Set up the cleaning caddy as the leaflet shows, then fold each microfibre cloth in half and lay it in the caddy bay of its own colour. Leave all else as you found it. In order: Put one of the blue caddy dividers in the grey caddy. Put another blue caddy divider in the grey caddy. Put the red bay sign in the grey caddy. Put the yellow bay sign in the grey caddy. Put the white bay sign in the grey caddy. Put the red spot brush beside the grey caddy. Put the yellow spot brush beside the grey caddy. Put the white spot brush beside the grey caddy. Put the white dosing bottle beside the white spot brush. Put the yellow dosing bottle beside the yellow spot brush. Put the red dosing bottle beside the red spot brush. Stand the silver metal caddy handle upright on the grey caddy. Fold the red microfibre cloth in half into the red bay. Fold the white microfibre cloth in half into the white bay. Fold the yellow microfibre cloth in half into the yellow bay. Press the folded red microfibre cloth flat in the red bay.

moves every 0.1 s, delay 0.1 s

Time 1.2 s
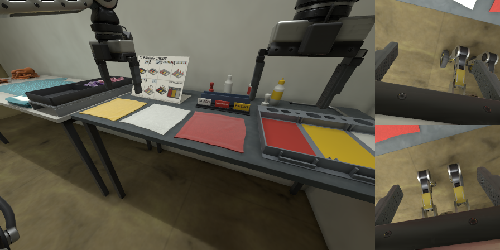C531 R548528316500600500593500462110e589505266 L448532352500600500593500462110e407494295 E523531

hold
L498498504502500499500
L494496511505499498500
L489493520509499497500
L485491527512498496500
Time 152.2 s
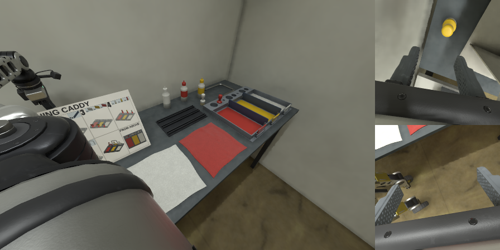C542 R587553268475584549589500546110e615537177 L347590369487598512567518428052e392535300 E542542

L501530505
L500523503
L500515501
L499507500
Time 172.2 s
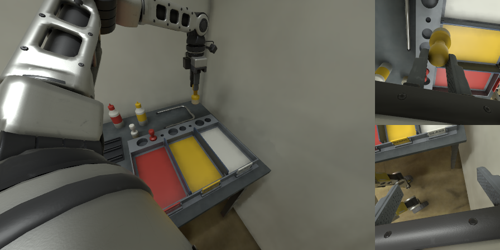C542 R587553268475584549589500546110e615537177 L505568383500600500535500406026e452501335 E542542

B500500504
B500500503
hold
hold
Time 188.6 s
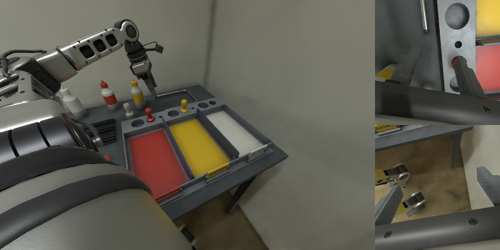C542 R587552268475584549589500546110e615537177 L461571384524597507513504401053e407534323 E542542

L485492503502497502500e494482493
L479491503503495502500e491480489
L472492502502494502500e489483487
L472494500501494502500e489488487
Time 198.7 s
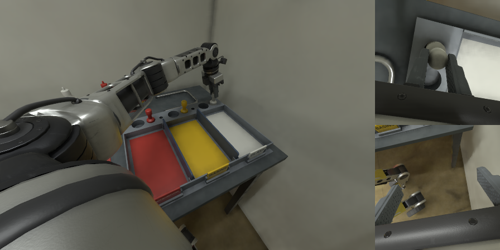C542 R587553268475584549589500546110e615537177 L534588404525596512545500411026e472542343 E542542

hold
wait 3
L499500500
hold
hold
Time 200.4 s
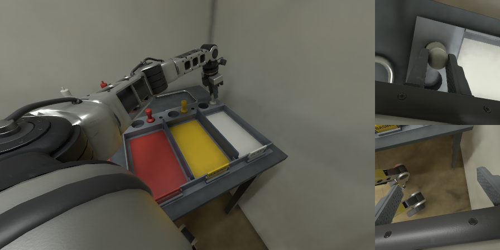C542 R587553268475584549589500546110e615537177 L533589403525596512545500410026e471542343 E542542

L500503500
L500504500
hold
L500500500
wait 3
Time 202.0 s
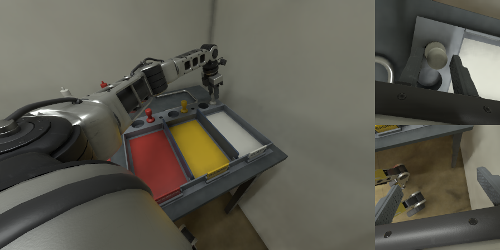C542 R587553268475584549589500546110e615537177 L533589403525596512545500411039e471542343 E542542

L500499501
L501495500500500500516
L500488500
L500486500
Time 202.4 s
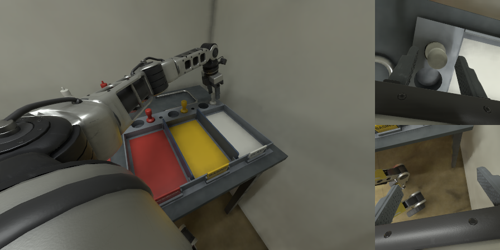C542 R587553268475584549589500546110e615537177 L533588403525596512545500410055e472542343 E542542

L500491500
hold
hold
L499490501
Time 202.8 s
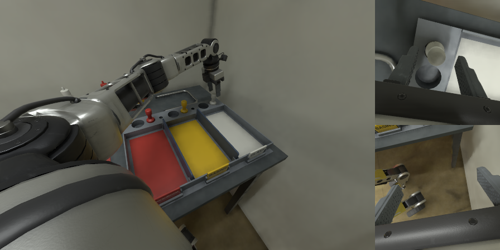C542 R587553268475584549589500546110e615537177 L533585403525596512545500411055e472540343 E542542

L496479501500500500504
L483475498500496499500
L467478494501492499500
L455483491501489499500
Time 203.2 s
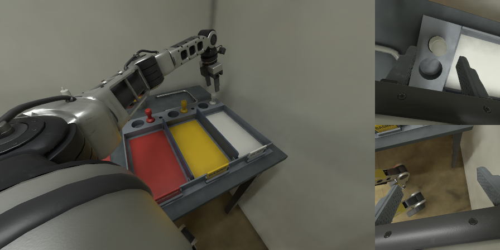C542 R587553268475584549589500546110e614537177 L530578403525596513547500411059e469538344 E542542

L450486488500488499500
L449489487500488499500
L450491487500488499504e448497490
L451493487500488499500
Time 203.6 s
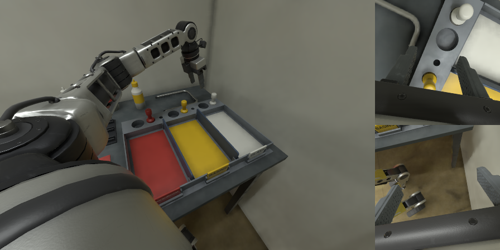C542 R587553268475584549589500546110e615537177 L510571399524595519561500421059e445539343 E542542

L451494487500487499497
L450495486500487500500
L450496485501487500500
L450496483501487500500
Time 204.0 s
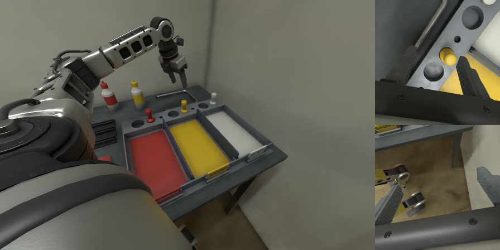C542 R587553268475584549589500546110e615537177 L486568392521595525576500435060e424537336 E542542

L450495482500486500500
L450496484500486500500
L451498487500487499500
L451497486501487499505
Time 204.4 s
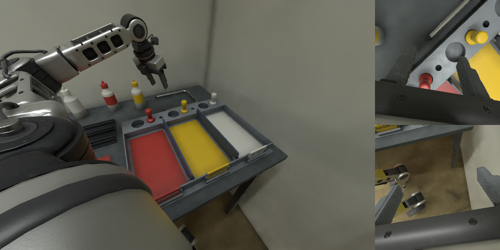C542 R587553268475584549589500546110e615537177 L465566385515594530588501452060e407535323 E542542

L451497483501486500500
L451498483500486500497e476496465
L451500486500487500500
L450499485501487500500
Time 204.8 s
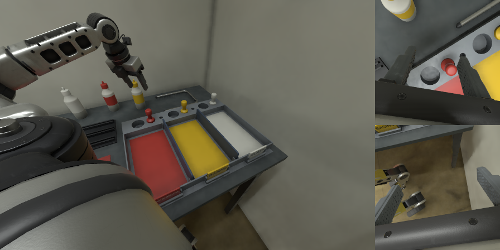C542 R587553268475584549589500546110e615537177 L446565379510594533595500469062e395532308 E542542

L449497483501486500500
L449496485501486500500
L450497489501487500500
L450498491501487499504e493502473
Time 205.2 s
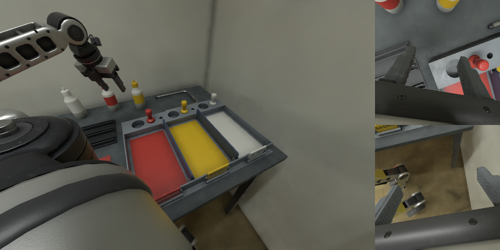C542 R587553268475584549589500546110e615537177 L422565371503593537600500491062e388531291 E542542

L449498493500486499500e495503478
L450500497500486500500
L451501500500486501500
L450502505500486501500
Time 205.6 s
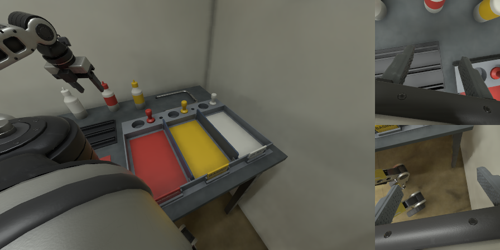C542 R587553268475584549589500546110e615537176 L401564369496593537599499511066e386532281 E542542

L448504509500486500500
L449504514500486500500
L450502518500486501503
L450502518500486501500
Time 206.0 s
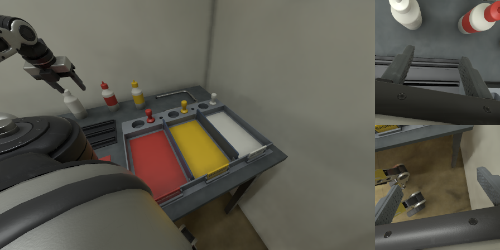C542 R587553268475584549589500546110e615537177 L379566373489593535595499532066e386531282 E542542

L451503516500487501494
L462502512501490500500
L476501508501494501500
L489500504500497501500
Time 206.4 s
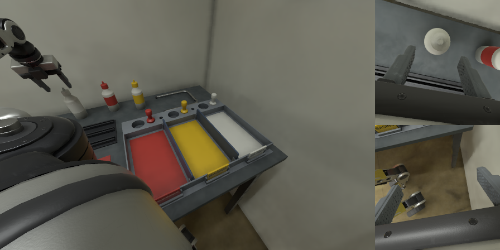C542 R587553268475584549589500546110e615537176 L360567379483593533588499547063e389530292 E542542

hold
hold
hold
hold
hold
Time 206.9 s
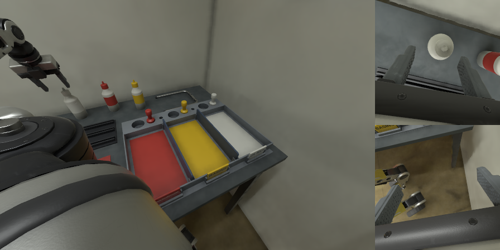C542 R587553268475584549589500546110e615537177 L359567379482593533587500549063e389530294 E542542

L501506504
L502512507501500500500
L503516509
L502515507
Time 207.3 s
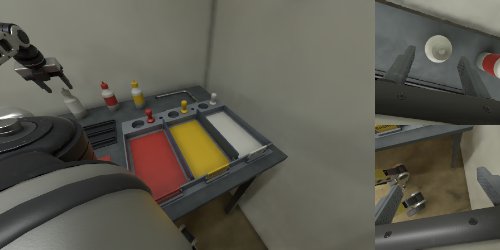C542 R587553268475584549589500546110e615537177 L359569381482593533587500549063e389530294 E542542

L501512506
L500509504500500500487
L499506502
L499504500
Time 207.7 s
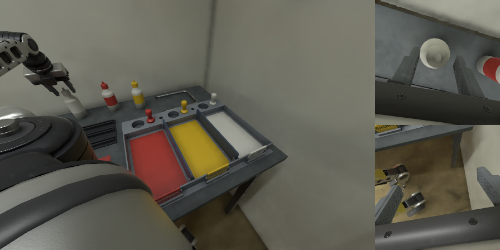C542 R587553268475584549589500546110e615537176 L359575383482593533587499549050e390532296 E542542

L499502500
hold
hold
L500500500500500500478
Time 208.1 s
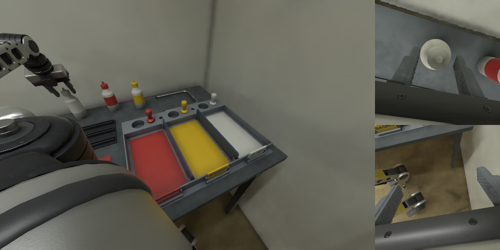C542 R587553268475584549589500546110e615537176 L359576383482593533587499549050e390532296 E542542

L501500500
hold
hold
hold
L500500500500500500490
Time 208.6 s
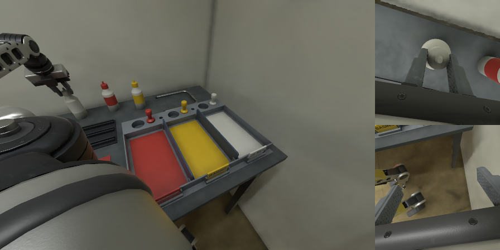C542 R587553268475584549589500546110e615537177 L359576384482592533587500549029e390532296 E542542

L500500500500500500490
L500500500500500500490
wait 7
L501492501
L503483500
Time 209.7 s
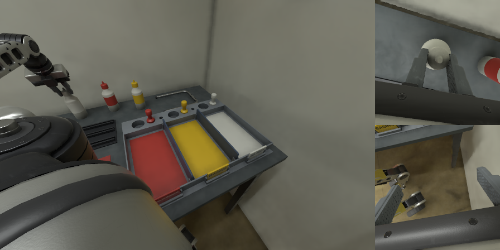C542 R587553268475584549589500546110e615537176 L359576383482592533587500549028e390532296 E542542

L510477496500502500500e499498496
L517476490500503500500e496498489
L525478483500505500500e493498481
L531482479500506500500
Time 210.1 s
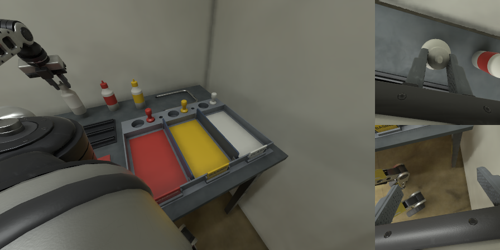C542 R587553268475584549589500546110e615537177 L362568382482592534588500547028e389530294 E542542

L533485478500507500500
L533486479499507499500
L533488480499507499500
L535490482500507499500
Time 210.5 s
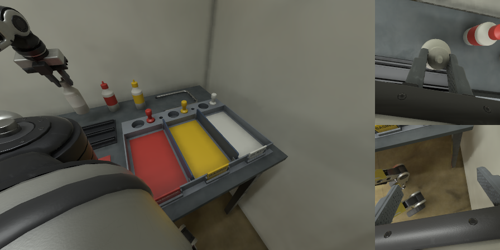C542 R587553268475584549589500546110e615537177 L375560374485592535592500539028e387530284 E542542

L537491488500508500500
L539492494499508500500
L540494501499508499500
L540496506500509499500
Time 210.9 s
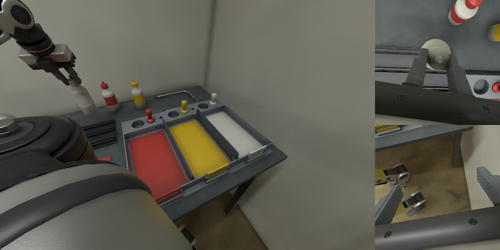C542 R587553268475584549589500546110e615537177 L390556368489592537596500529028e386529281 E542542

L540497511500509500500
L540497516500508500500
L540499517500509500500
L539500517500509499500e509505528
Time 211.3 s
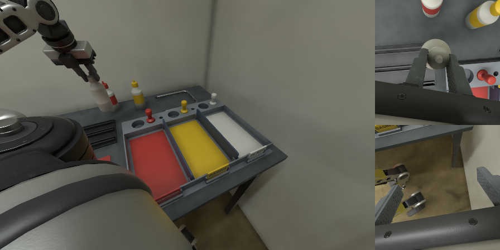C542 R587553268475584549589500546110e615537177 L410554372494593537599500515028e388528289 E542542

L538499517500509499500
L538498518500509500500
L538497517501509500500
L538497516501508500500
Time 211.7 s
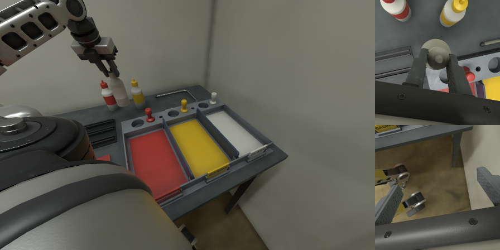C542 R587552268475584549589500546110e615537177 L424553379499593537600500504028e392529302 E542542

L538498516500508500500
L539500515500509500500
L540499516500509500500
L540497516500509500500
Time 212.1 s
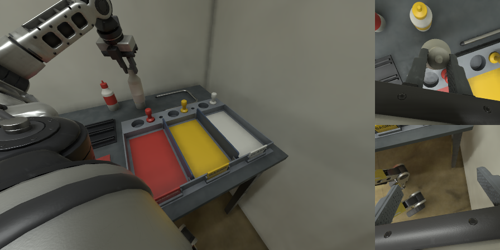C542 R587552268475584549589500546110e615537177 L443552386504593537599500489028e400531314 E542542

L540496517501508500500
L540495517501508500500e530505527
L540496516500509500500e532504525
Re501498499 L541496516500509500500e533502523
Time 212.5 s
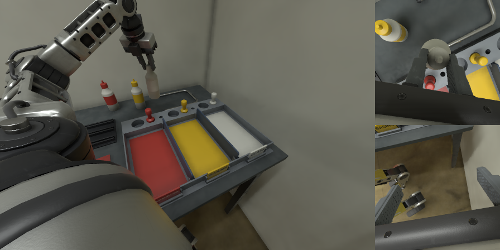C542 R587553268475584549589500546110e615537177 L460551394509593536597500477028e412536328 E542542

L541497516500508500500
L541496517501508500500
L540498515501509499500
L539500512501509499500
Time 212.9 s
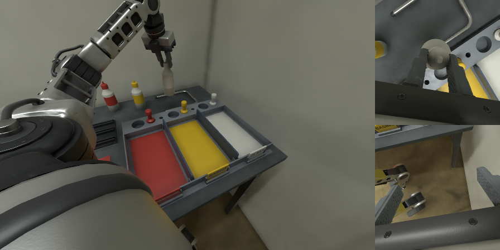C542 R587554268475584549589500546110e615537176 L477550401513593535593500464028e428537337 E542542

L539503507500509500500
L540505503500509500500
L541505499501508500500
L542506495501509500500
